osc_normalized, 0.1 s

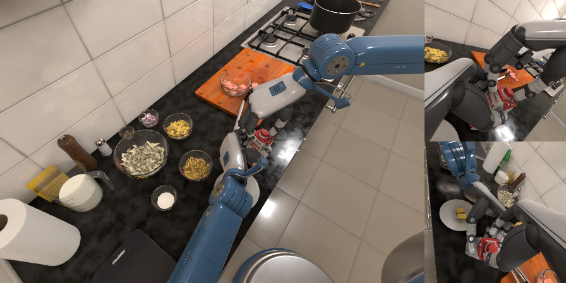R 534 167 144, 0 0 -100, -1 100 0, 46, tips 20 31 177, 33 97 178, 9 98 179, -14 57 94, -31 56 85. L 533 168 93, 40 -79 -46, -89 -45 0, 48, tips 22 -29 177, 29 -99 179, 6 -99 179, -17 -99 172, -40 -93 155. Camera 146 383 693, 57 -8 -82, -14 -99 0

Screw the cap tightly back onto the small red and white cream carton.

[-0.001, -0.003, 0.033, 0.000, 0.000, 0.000, 0.53, 0.001, 0.006, 0.000, 0.000, 0.000, 0.000, -0.001, -0.006, -0.006, 0.000, 0.000, 0.000, 0.000, 0.000, 0.000, 0.000, 0.000, 0.000, 0.000, 0.000, 0.000, 0.29, 0.000, 0.000, 0.000, 0.000, 0.000, 0.000, 0.000, -0.007, 0.000, 0.000, -0.007, 0.001, 0.000, -0.007, 0.000]
